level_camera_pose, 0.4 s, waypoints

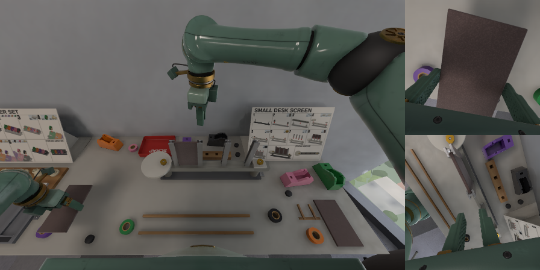R -3 287 339, 0 100 -1, 21 1 98, 22. L -524 567 149, 0 100 0, 100 0 0, 99. Base. Head 0 47. Camera 670, 0 73 68, 100 0 0
R499572335500600499521501598022 L369642287500600500600500500099 B500500500 E500500

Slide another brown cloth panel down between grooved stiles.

R515543336500600499553501585034 L388609302500600500600500500089
